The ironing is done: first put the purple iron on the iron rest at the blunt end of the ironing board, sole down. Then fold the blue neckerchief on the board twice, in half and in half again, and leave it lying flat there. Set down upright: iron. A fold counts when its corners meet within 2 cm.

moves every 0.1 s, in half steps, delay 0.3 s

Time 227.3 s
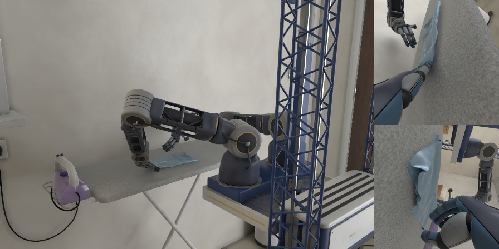C515 R473646685428563470527486405025t513521604i518558605m504558605r490558603e554607666 L450660626475596516476510404024t547413562i523381582m504371585r485379582e460561535

R518484500496526480500 L485472460
R520486499496528477500e558494522 L485472463
R523486502496528477500e554492517 L487474469
R521488503496528477500 L488480476
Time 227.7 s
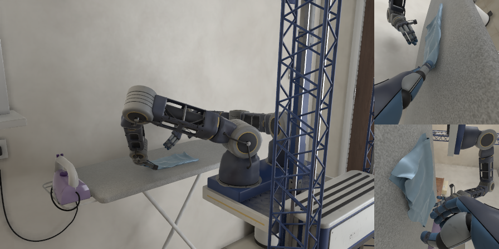C515 R476643686433571479511482402026t513520604i518559605m504559605r490559603e568606673 L448656621475596516476510403025t547413562i522380582m504371585r485379582e463557530

R521492503495528475500 L494488487
R523494502497528474500
R524494503498528476500
R522496505496528477500
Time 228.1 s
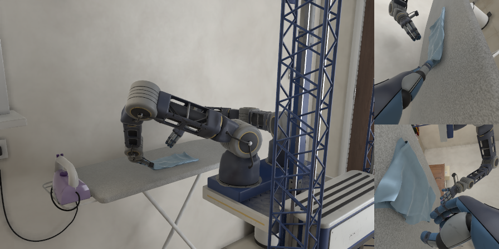C515 R481641687444582491485479403026t513520604i518559605m504559605r490559603e579602677 L445651615475596516476510404025t547413562i522380582m504371585r485379582e465554526

R521500503496528477500
R521500503496528477500
R521502506496528477500
R519504504497528474500
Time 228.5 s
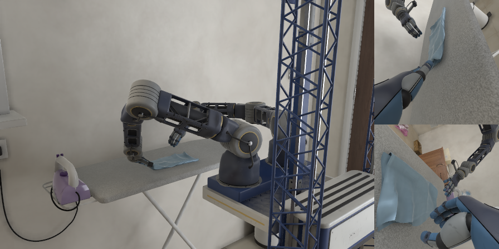C515 R486641688457590498464481409026t513520604i518559605m504559605r490559603e585597678 L444651615475596516476510404025t547413562i522380582m504371585r485379582e465554526

R518506506498528476500e506472500
R517508504498526479500e503478500
R514510504497520484500e500484500
R511508504498514488500e502488499
